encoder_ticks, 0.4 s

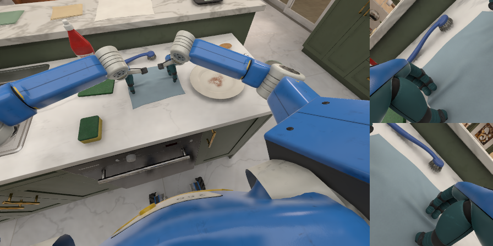R joints 54 45 -49 97 41 -75 52, 661 -133 15, 0 0 -100, 100 6 0, 39, tips 15 19 124, 21 73 125, 4 73 125. L joints 70 42 -69 96 44 -76 76, 647 62 15, 0 0 -100, -100 -7 0, 40, tips 15 -19 124, 21 -73 125, 4 -73 125. Torso joints 605. Base. Camera 127 -21 472, 49 -16 -86, -31 -95 0
2662,2562,1496,3147,2514,1199,2635,39,15,19,124,21,73,125,4,73,125,2847,2526,1258,3140,2544,1183,2911,40,15,-19,124,21,-73,125,4,-73,125,605,0,0,2048

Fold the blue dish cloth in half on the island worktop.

2660,2558,1493,3137,2511,1206,2633,25,15,25,124,21,65,125,4,65,125,2844,2522,1255,3133,2542,1188,2910,27,15,-25,125,21,-65,125,4,-67,125,605,0,0,2048
